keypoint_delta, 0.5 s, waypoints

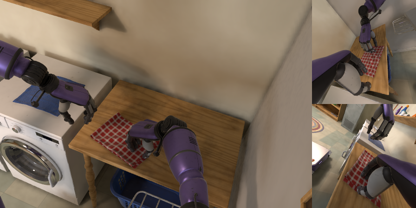R 23 1194 839, -2 100 1, -82 -2 57, 47, tips 26 45 218, 37 119 219, 7 119 219, -22 120 213, -48 123 191. L -297 1066 922, 0 100 0, -97 0 -24, 47, tips 26 -46 217, 37 -118 219, 7 -118 219, -22 -120 213, -48 -123 191. Camera 1222, 7 70 71, 100 -9 0

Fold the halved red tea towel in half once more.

R506500496485500511516500489t501518497i500493499m500496499r500495500l500495500 L500500500505500501496500498t500500500l500500500
